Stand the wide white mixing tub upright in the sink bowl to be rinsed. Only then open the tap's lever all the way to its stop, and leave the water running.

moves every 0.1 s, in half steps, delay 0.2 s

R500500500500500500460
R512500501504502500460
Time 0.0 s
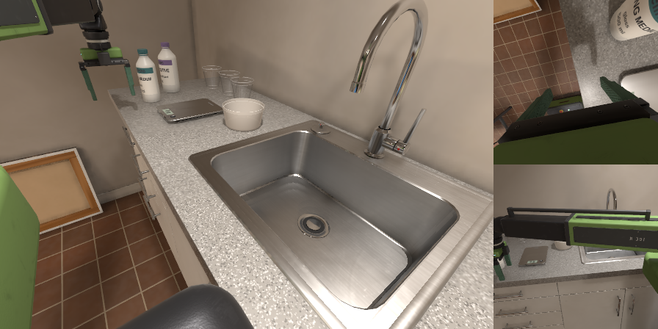C534 R385563450500600500582500557110e391496426

R532500502511506499460
R561496501521510498500
R590492502532514497500
R611486503540518496500
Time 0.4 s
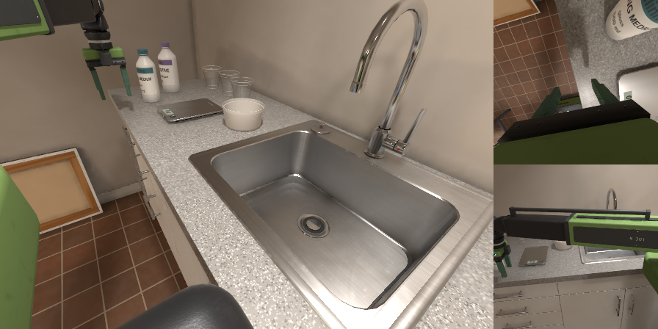C534 R388563451500600504583498555064e393496425

R624480503543520496500
R631474502543524496500
R638470498541526497500
R641468497537530497500
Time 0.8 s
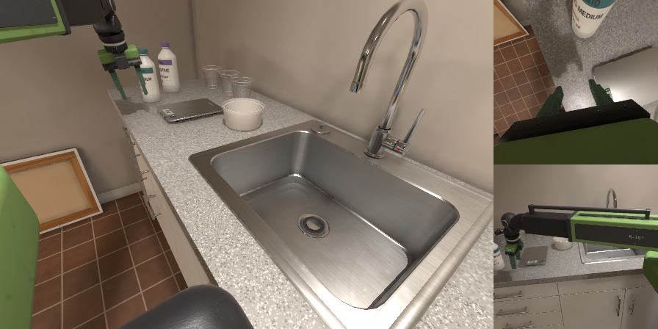C534 R406561451503597525588486544060e406496412

R643470496533532499500
R645474495527534500500
R647480494520536504500
R648486491513538504500
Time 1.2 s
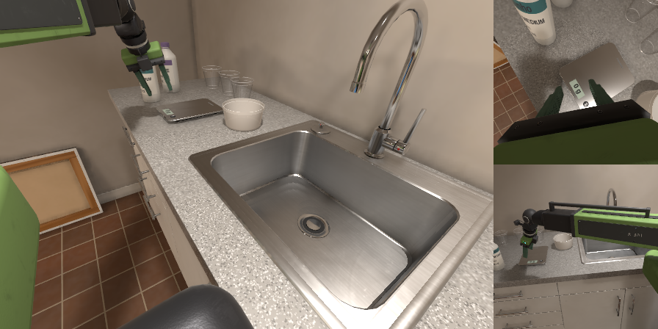C534 R430556451509590543594478525060e422496398

R649492490510540506500
R649494490508542507500
R647498489506542508500
R638498489504538507500
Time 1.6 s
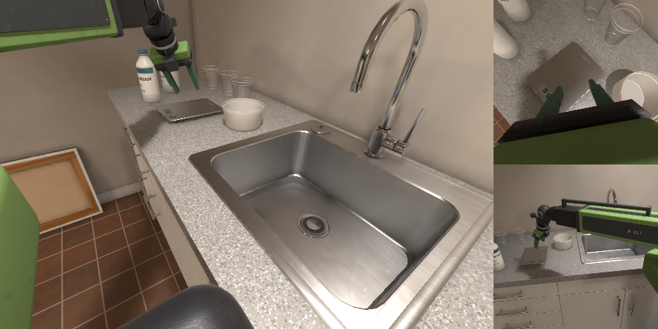C534 R454554450516586548598480502060e439496393

R624500489504534507500
R603500491503528505500
R580500494502522504500
R554500496501516502500
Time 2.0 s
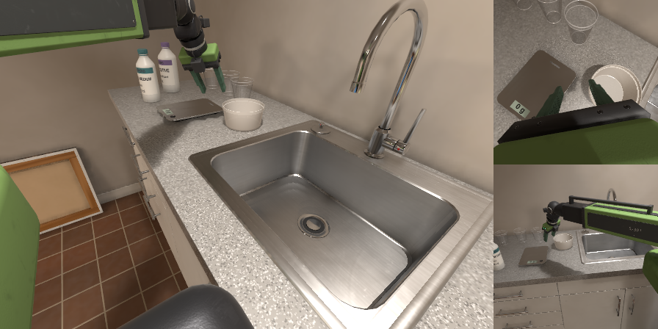C534 R477554448522586546597486481060e455496393

hold
hold
hold
hold
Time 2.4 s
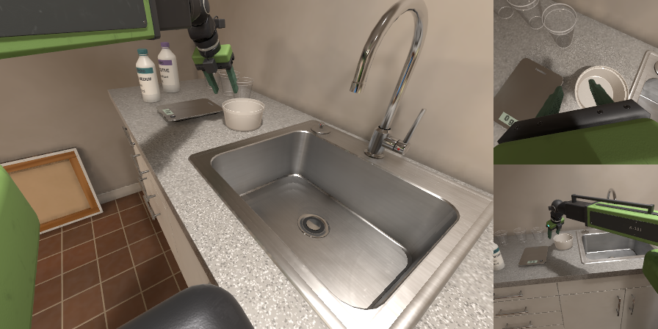C534 R485554447524586544595487473060e463496393

hold
R500498496
R501498488
R501498484
R502500486501502502500
R500500491
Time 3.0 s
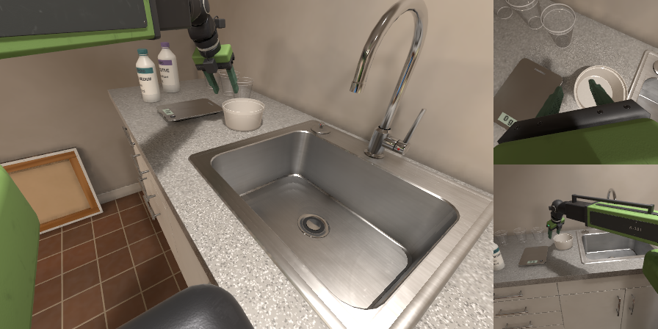C534 R485554447525586544595487472060e463496393

R500500496
R499500498500500500500
hold
hold
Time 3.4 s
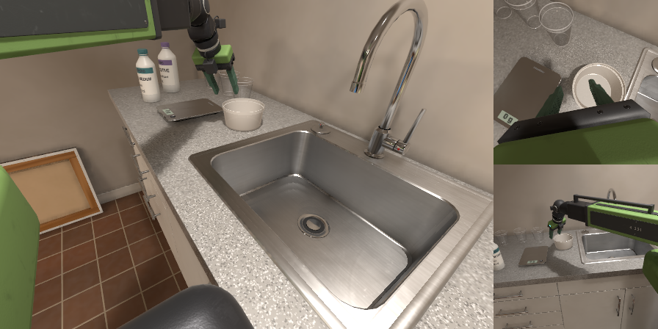C534 R485554445524586545595488472060e463496391

R500504500
R500516500e500516500
R500534500e500534500
R500552500e502548504
R500566500e504556507
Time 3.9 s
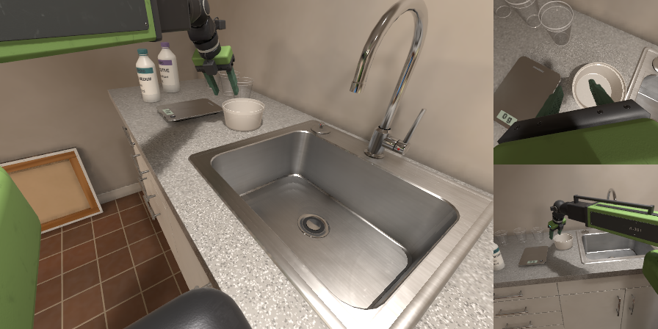C534 R485555445524586545595488472060e463497390

R500572500e504558509
R500568500e503558505
R500558500e498558496
R500540500e496546493
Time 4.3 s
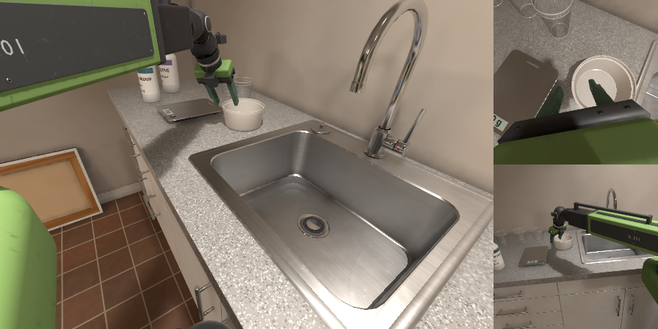C534 R485565445524587543595488472060e463505391

hold
hold
hold
R500500500500500500460
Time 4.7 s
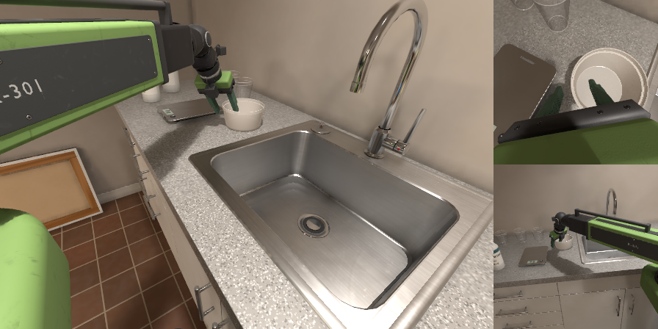C534 R486571445525586545595488472060e463513390

R500500500500500500460
R500500500500500500460
R500500500500500500460
R498500501500500500471
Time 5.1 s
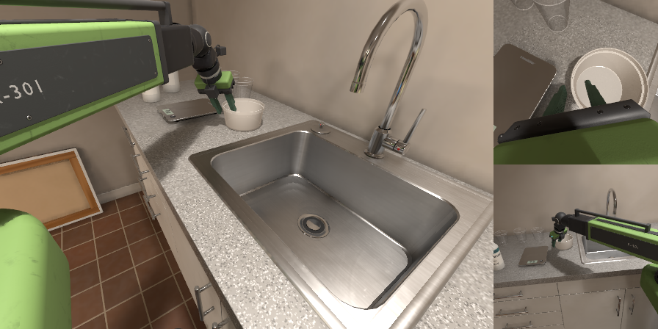C534 R486571444525586545595488472036e463513390

hold
hold
hold
R500498500
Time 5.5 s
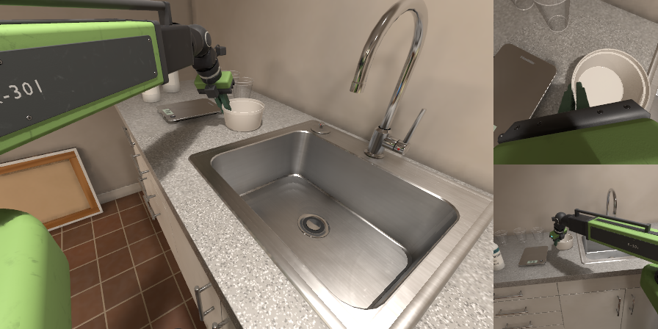C534 R485571445525586545595487472006e463513390

R500488500e500490500
R500472500e500472500
R500456500e500456500
R500450500e500452500
R500458500e500460500
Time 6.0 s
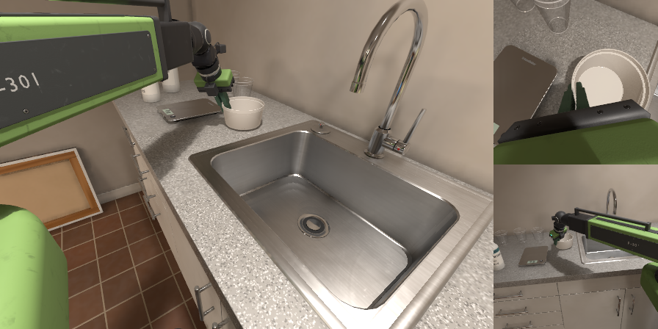C534 R485569445524586545595488472006e463512390

hold
hold
hold
hold
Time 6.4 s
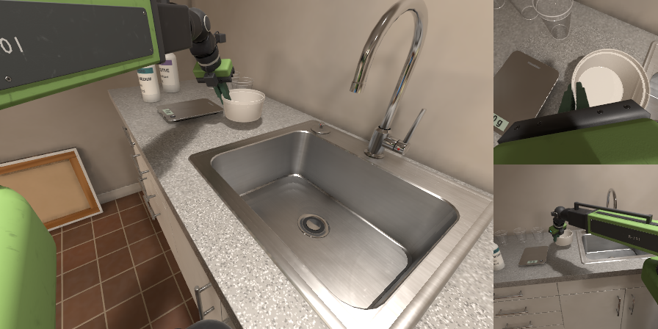C534 R485562445524586545595488472005e463505390

R519500484500504500500
R538500463500510500500
R566500436500518500500
R585500415499524498500
R600500401499528498500
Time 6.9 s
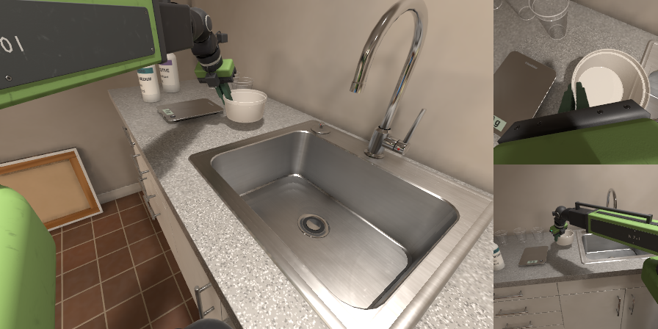C534 R488562442525586544595488470005e464505389

R604500395499532498500
R607500393499532498500
R607500393499532498500
R607500393499532498500
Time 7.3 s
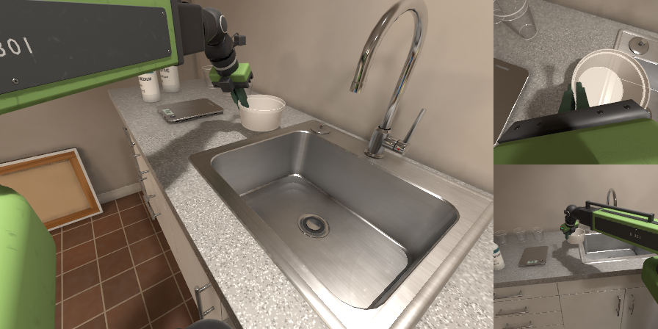C534 R503562427531586540589488456005e473505377

R606500394499532498500
R605500392499532498500
R604500395499530498500
R597500403499528498500
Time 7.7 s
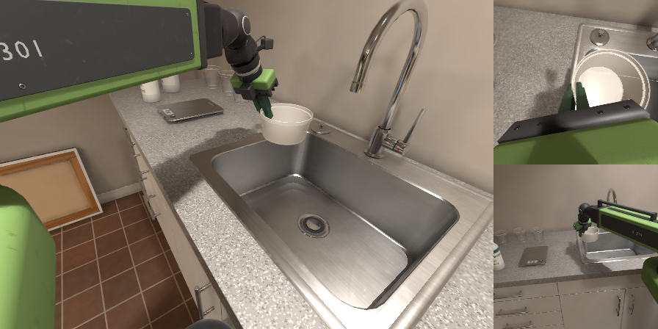C534 R521562410538586534580488441005e484505365

R584500413499526498500
R566500431499520498500
R548500449499516498500
R530500470
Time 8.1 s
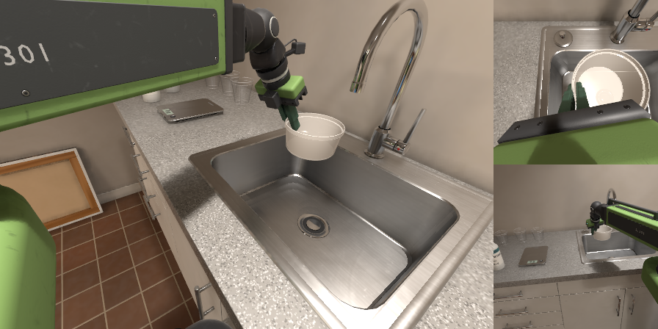C534 R537562393543586527569488429005e494505355

hold
hold
hold
R500500500
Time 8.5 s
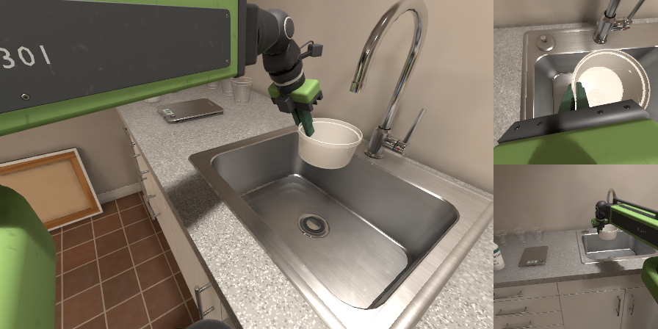C534 R543562387545586524564487424005e498505351

hold
R500502500
R500510500e500510500
R500522500e500522500
R500536500e500536500
R500548500e501546502
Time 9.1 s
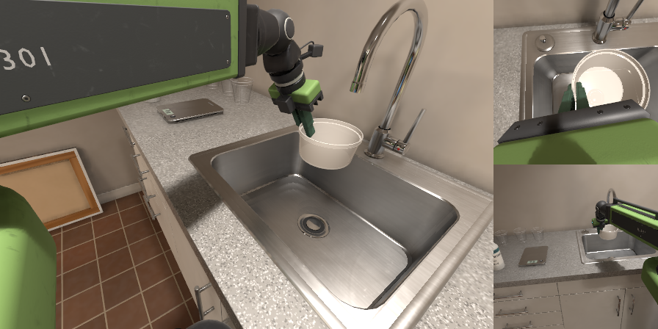C534 R544563386546586524564487424005e498505351

R500560500e504554504
R498572501e510558506
R498572501e510558506
R500568500e506558504
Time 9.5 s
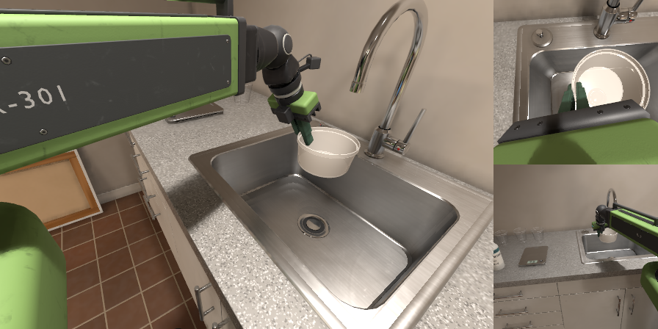C534 R544570386545586524564487424005e498512351

R500568500501500497500e504558503
R500568500e503558501
R500566500e501558502
R500564500e500558500
